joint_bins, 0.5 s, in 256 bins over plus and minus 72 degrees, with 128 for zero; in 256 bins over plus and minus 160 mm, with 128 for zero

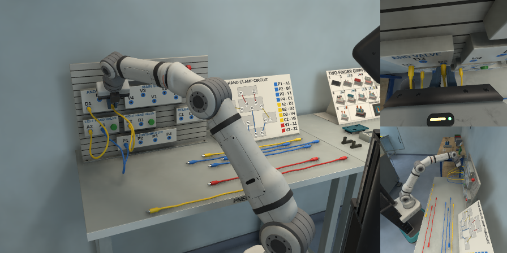R joints 23 33 56 -22 59 37, 708 -354 245, 36 -50 -78, -81 -59 0, 13. Torso joints 340. Base. Camera 149 679 606, 22 -90 -37, -97 -24 0

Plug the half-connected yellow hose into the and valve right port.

128 129 127 128 128 127 1 128 128 128 128
